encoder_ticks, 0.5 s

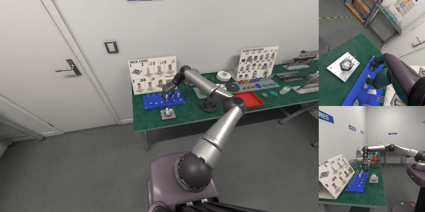R joints 50 82 88 75 -46 80 -80, 573 -8 898, 4 1 -100, -18 98 1, 26, tips 15 26 125, 24 68 125, 6 67 125, -10 40 66, -22 39 60. Torso joints 639. Base. Head -9 52. Camera 17 141 1518, 61 -9 -79, -15 -99 0
2620,2979,3051,2904,1529,2955,1143,26,15,26,125,24,68,125,6,67,125,-10,40,66,-22,39,60,639,0,0,2048,1950,2635

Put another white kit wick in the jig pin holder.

2382,3032,3014,2475,1505,3158,903,26,15,26,124,24,68,125,6,67,125,-10,40,66,-22,39,60,640,0,0,2048,1951,2635
